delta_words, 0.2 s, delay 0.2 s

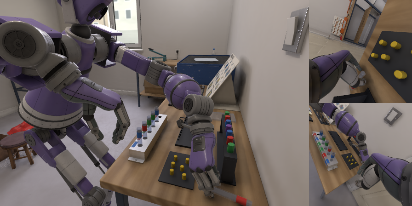R -110 206 332, 0 100 0, 98 0 19, 19, tips 15 30 125, 21 64 125, 4 64 125, -12 64 122. L 146 375 333, 43 87 -25, 50 0 86, 15, tips 15 -26 124, 15 -68 125, 6 -44 74, -10 -40 66. Base. Camera 1190, -1 37 93, 100 2 0

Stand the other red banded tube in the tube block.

R right 0 open 1t500500500i500500500m500500500r500500500 L left 1 near 1 tipaway 1 tipleft 1 close 7t500496500i500504500m500500500r500500500
